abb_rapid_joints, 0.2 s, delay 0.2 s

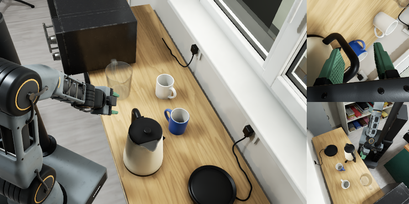R joints -91 5 140 70 -12 1, 87 399 198, 18 61 -77, -34 77 53, 52. Torso joints 530. Camera 452 -179 1053, -21 60 -77, 90 42 7
MoveAbsJ [-91.4,5.4,140.5,70.4,-12.1,1.0], vmax, fine, tool0;
g_MoveTo 52.0;
Set_torso [530.0];

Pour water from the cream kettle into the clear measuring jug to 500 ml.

MoveAbsJ [-100.0,16.1,140.3,67.1,-41.0,-7.2], vmax, fine, tool0;
g_MoveTo 55.0;
